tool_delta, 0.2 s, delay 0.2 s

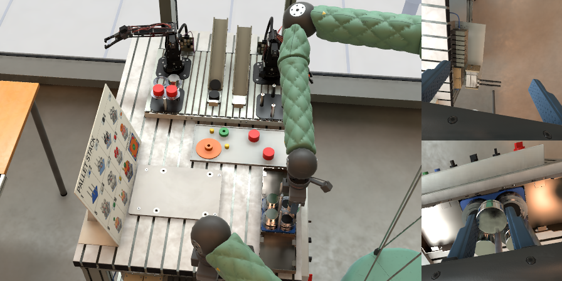R 253 1534 986, 0 100 0, -10 0 -100, 39. L -2 1324 636, 0 100 0, -20 0 -98, 110. Base. Camera 1601, 0 78 63, 100 0 0

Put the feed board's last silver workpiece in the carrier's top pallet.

R482527514500500500490 L500499500 B500500500
